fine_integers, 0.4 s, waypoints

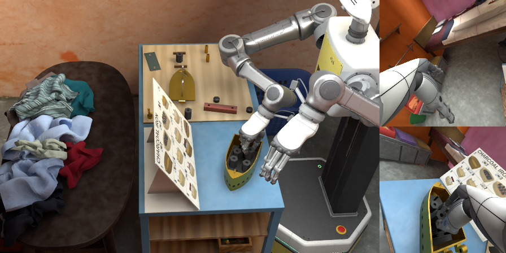R 431 215 87, 2 0 -100, 85 53 1, 12, tips 15 31 134, 16 69 135, 7 49 68, -11 47 60. L 460 603 467, 0 0 -100, -77 -64 0, 104, tips 9 10 133, 25 -112 135, 7 -113 135, -11 -113 131. Base. Camera 797 1433 1446, -8 -70 -71, -100 8 3
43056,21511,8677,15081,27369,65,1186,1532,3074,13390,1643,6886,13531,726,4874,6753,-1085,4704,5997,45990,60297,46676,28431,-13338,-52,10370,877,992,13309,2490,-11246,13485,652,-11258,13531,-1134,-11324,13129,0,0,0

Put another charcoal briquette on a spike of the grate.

42977,21474,6183,15081,27375,75,0,1716,5035,12809,1939,5042,12931,721,4846,6820,-1083,4639,6008,46010,60276,46674,28437,-13341,-56,10370,877,991,13309,2492,-11245,13485,653,-11257,13531,-1134,-11324,13129,-1,-9,4
